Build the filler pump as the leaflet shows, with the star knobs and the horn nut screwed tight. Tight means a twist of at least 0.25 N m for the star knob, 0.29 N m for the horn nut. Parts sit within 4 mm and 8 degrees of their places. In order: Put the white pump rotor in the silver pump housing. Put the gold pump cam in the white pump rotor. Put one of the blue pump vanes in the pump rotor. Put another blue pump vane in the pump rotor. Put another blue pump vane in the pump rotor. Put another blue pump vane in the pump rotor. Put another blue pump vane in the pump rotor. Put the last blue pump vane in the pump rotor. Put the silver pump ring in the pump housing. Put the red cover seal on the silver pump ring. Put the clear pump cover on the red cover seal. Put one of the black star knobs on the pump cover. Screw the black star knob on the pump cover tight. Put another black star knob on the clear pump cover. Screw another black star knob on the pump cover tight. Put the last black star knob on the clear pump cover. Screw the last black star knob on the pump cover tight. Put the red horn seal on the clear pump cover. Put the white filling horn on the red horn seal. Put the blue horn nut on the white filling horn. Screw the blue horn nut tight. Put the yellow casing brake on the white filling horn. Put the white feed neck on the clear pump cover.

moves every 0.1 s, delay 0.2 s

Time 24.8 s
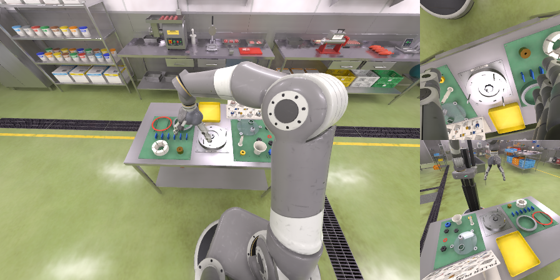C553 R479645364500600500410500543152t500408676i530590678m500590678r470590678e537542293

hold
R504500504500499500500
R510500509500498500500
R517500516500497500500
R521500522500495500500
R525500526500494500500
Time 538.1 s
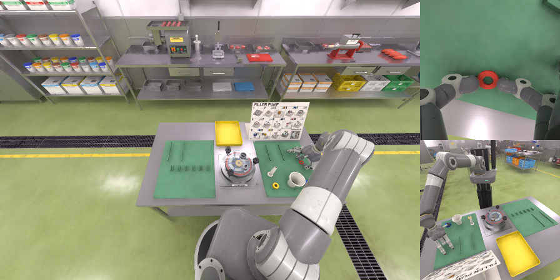C553 R665730365498600504466495594024t500472658i530608670m500520660r470608670e611600308

R500493500
R499492500i500496502r500496502
R499491500
R499491499
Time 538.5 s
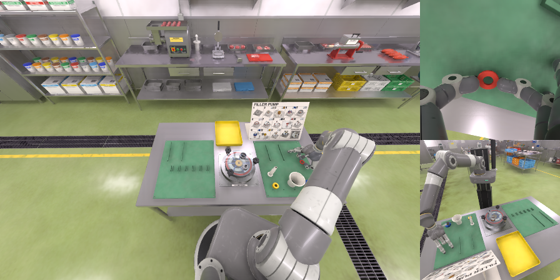C553 R665727365499600503466497594024t500472658i530602673m500520660r470602673e610598308

R500492499
R500494500
hold
R500499500
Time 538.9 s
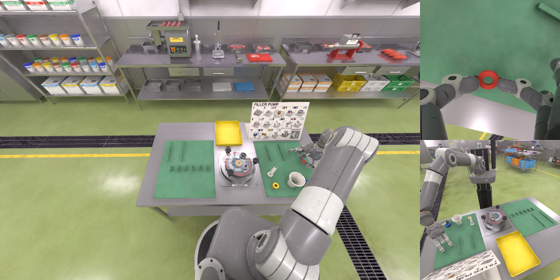C553 R665724365499600503466497594024t500472658i530600674m500520660r470600674e609595308

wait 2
R499492500
R498484499500499500500
R495477499
R493472499500498500500
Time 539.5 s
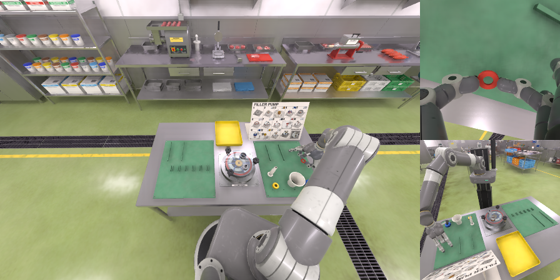C553 R665721365499600503465497594024t500472658i530600674m500520660r470600674e608592307

R492467499e488474497
R491464499500498500500
R491464498499498500500
R492465498499498501500
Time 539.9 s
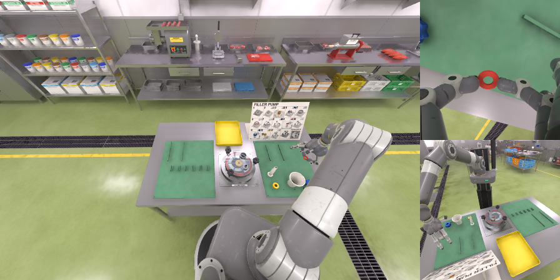C553 R662708364499600503463497593024t500472658i530600674m500520660r470600674e604581305

R491468497499498501500
R487471497500498501500
R480480496500497500500
R474489495499497500500
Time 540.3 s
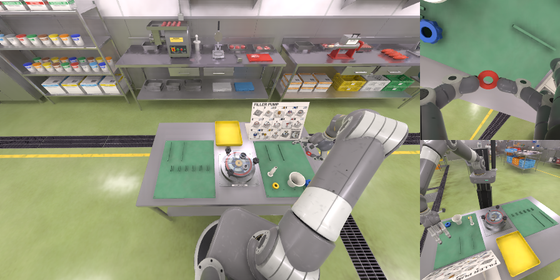C553 R658693363499600503460497592024t500472658i530600674m500520660r470600674e599570301

R468495495499497501500
R466498494500497500500
R464499492500497500500
R463499492499497501500
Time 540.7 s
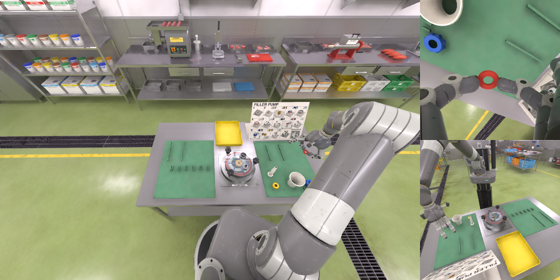C553 R646689361499600503456497590024t500472658i530600674m500520660r470600674e592561299

R462499493499497501500
R462500493500497500500
R463499492500497500500
R463499491499497501500
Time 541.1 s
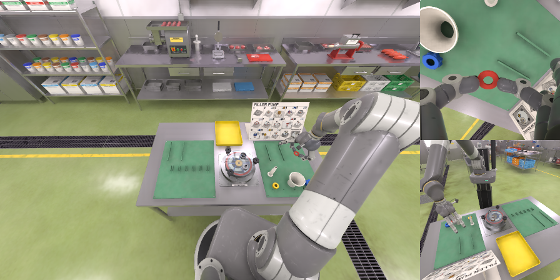C553 R629688358498600503451497587024t500472658i530600674m500520660r470600674e584554296

R463500492499497501500t500505498m500496499
R463499493500496500500
R463498494500496500500
R463498493499497500500
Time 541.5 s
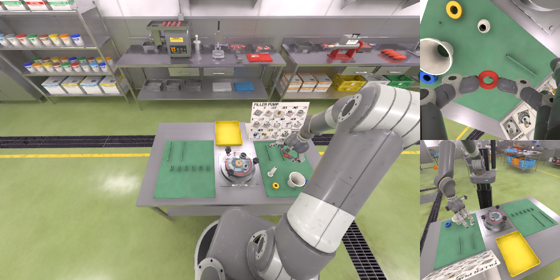C553 R613688355498600503447497585024t500473658i530600674m500521660r470600674e577548293

R464498493499497501500
R464498494500497501500
R464499493500497500500
R464499493500497500500
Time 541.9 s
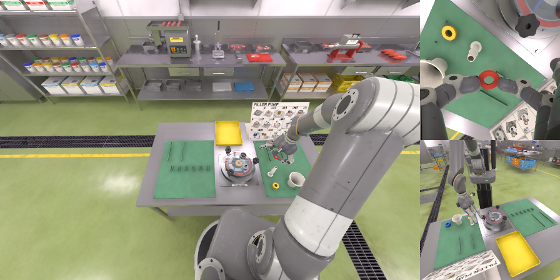C553 R596687352498600502443497582024t500473658i530600674m500521661r470600674e570544291

R463500492500497501500
R464501492500496501500
R464501492499497500500
R465502493500497500500e480496498
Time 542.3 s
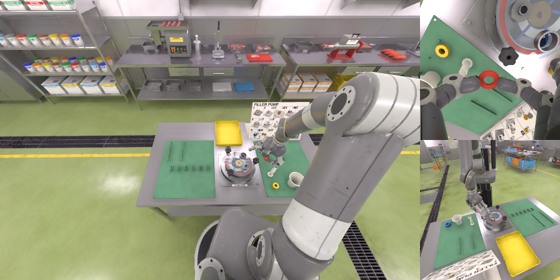C553 R580687349498600503439496579024t500473658i530600674m500521661r470600674e563540288

R466507494
R469512494500498500500
R475517496
R479520496
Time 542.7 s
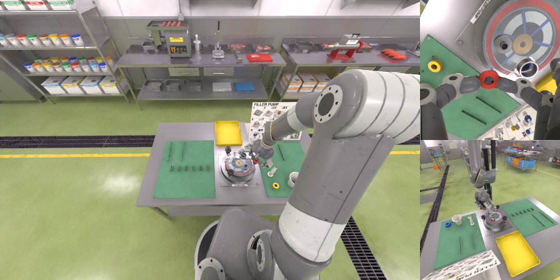C553 R565689346498600503436497577024t500473658i530600674m500521661r470600674e555540289

R483518498
R488513499
R494507499
R498502499
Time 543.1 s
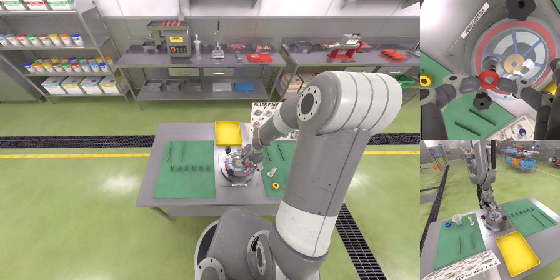C553 R556697345498600502436497576024t500473658i530600674m500521661r470600674e552543294

hold
hold
hold
R500501500
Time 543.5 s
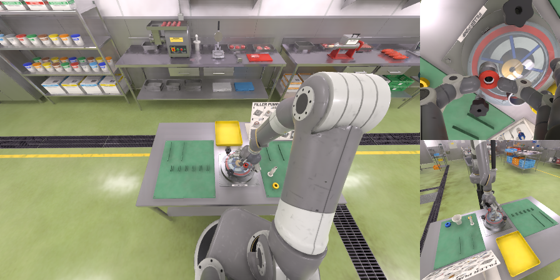C553 R555698345498600502436497576024t500473658i530600674m500521661r470600674e552543295

hold
R500501500m500494498
R501501500
R501502500
hold
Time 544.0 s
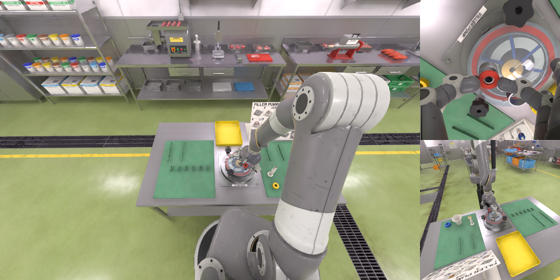C553 R555699345498600502436497576024t500473658i530600674m500521661r470600674e552543295

R500501501
hold
hold
hold
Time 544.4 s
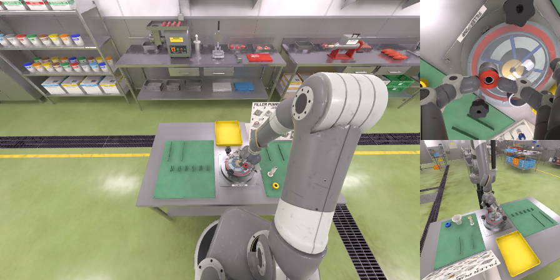C553 R555699345498600502435497576024t500473658i530600674m500521661r470600674e552544296

hold
R500501500
hold
R501502500
R501502500
R500502500
R500502500
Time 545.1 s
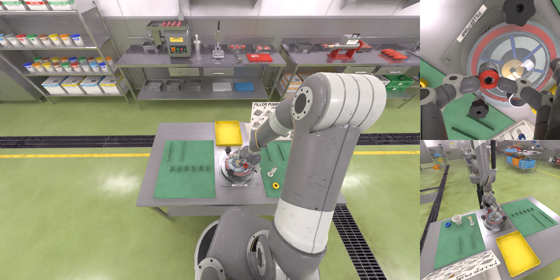C553 R556700345498600502435497576024t500473658i530600674m500521661r470600674e553544296

R500502500
hold
hold
R499500499
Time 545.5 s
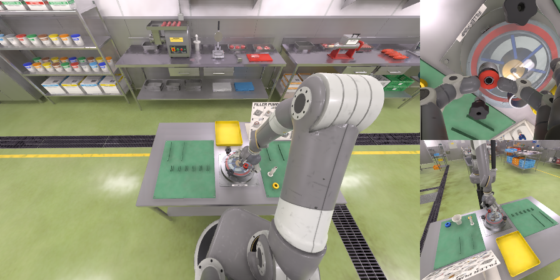C553 R556701345498600503435497576024t500473658i530600674m500521661r470600674e553545297

hold
hold
R500501499
hold
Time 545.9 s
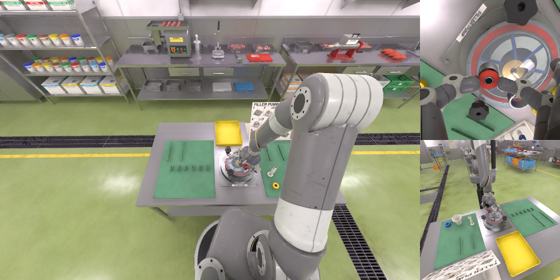C553 R556701345498600503435497576024t500473658i530600674m500521661r470600674e553545297

R499502500
R499503500
R499503500
R499503500
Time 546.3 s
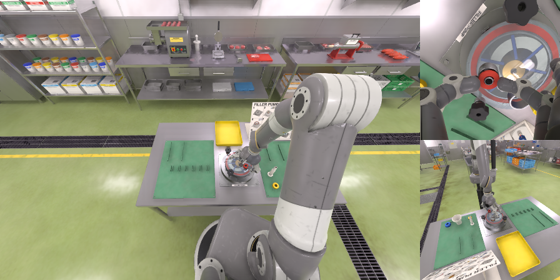C553 R556702345498600502435497576024t500474658i530600674m500521661r470600674e553545297

hold
R499502500
hold
hold
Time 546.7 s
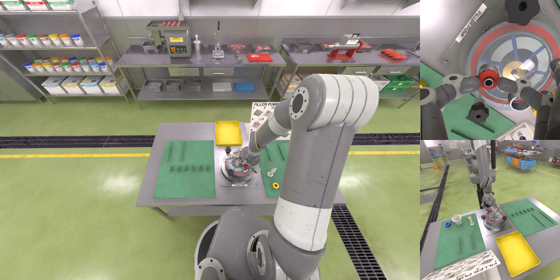C553 R556703345498600502436497576024t500473658i530600674m500521661r470600674e553546298

hold
Rt500501499m500497498
Rt500499500m500499500
Rt500498500m500502500
Rt500497500m500504500
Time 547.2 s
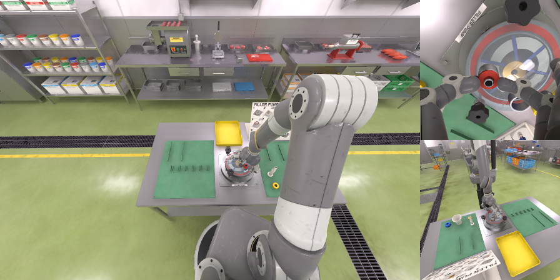C553 R555703345498600502436497576024t500473658i530600674m500521661r470600674e553546298

Rt500494500i500507496m500509500r500507496
Rt500497500i500515491r500515491
Ri500516490m500505499r500516490
Ri500515489r500515489
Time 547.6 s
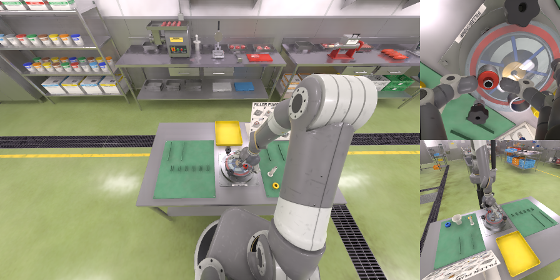C553 R555703345498600502435497576035t500469658i530607670m500528661r470607670e553546298

Ri500510492r500510492
Ri500507494r500507494
hold
Ri500502498m500499500r500502498
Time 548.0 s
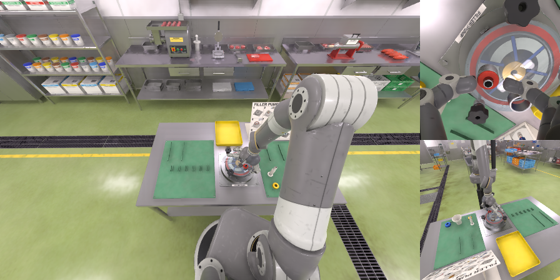C553 R555703345498600502435497576037t500469657i530622659m500530660r470622659e553546298

hold
hold
R500495500
R500489500
R502484500
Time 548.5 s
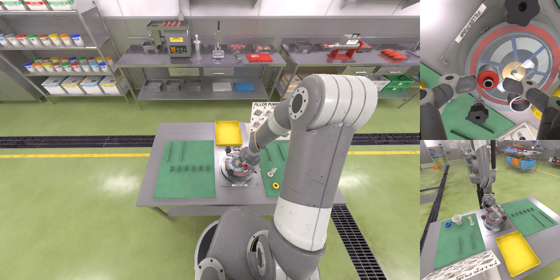C553 R555702345498600502436497576036t500469658i530624657m500529660r470624657e553545297

R504481499
R507479500499500499500
R510478500
R511479500498500499500
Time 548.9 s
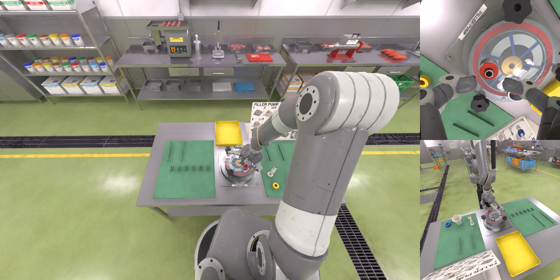C553 R557694345498600502435497576036t500469658i530624657m500529660r470624657e552541291

R512481500
R511486501499500499500
R508490501499500499500
R504495500
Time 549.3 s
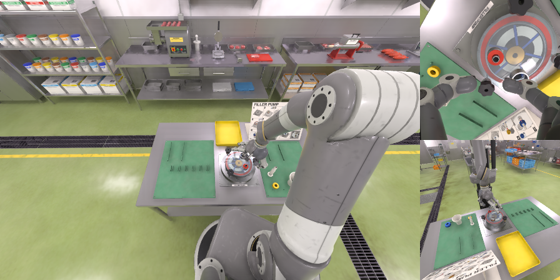C553 R562686345499600501435499576036t500469658i530624657m500529660r470624657e553538286

hold
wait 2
Rt500498503i500499501m500503503r500499501
Rt500486513i500491508m500516513r500491508
Rt500464520i500479515m500538519r500479515
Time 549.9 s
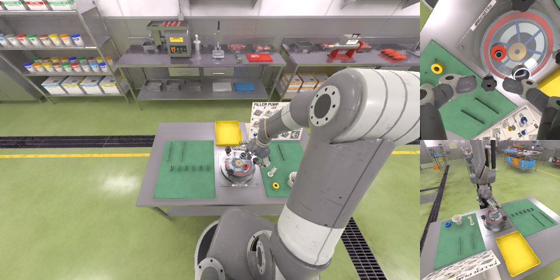C553 R563684345500600500435500576038t500468658i530624657m500529661r470624657e553537285

Rt500452516i500472517m500546514r500472517
Rt500455506i500476513m500538505r500476513
Rt500472499i500486507r500486507
Rt500486497m500511499
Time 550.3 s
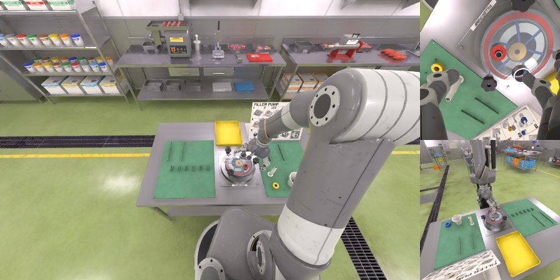C553 R563684345500600500435500576132t500422679i530597675m500578680r470597675e553537285

Rm500507499
hold
R504500500t500507499i500491500m500491499r500491500
R509500499t500511500i500487500m500488500r500487500
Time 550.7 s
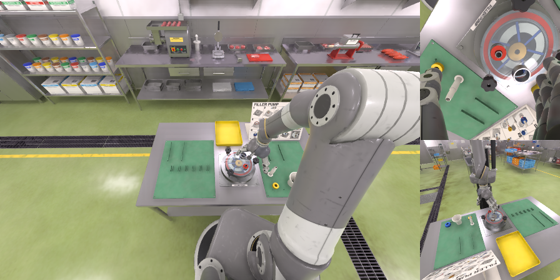C553 R563684345500600500435500576152t500408676i530591678m500590678r470591678e553537285

R515500499t500511500i500489500m500490500r500489500
R520500499t500509499i500489499m500490499r500489499
R524500499t500507500i500489500m500489500r500489500
R528500499t500506500i500489500m500489500r500489500
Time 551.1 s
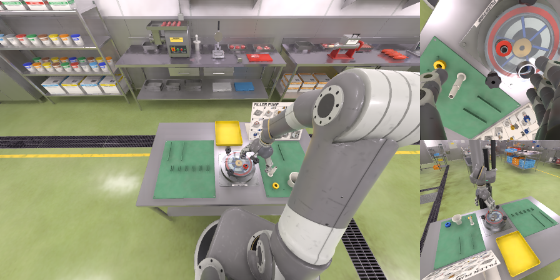C553 R569684345500600500435500576131t500421676i530576678m500576679r470576678e556538285

R530500498t500506500i500488500m500488500r500488500
R531500497t500507499i500488500m500489500r500488500
R531500498t500508499i500488500m500489500r500488500
R530500500t500509499i500488500m500489500r500488500
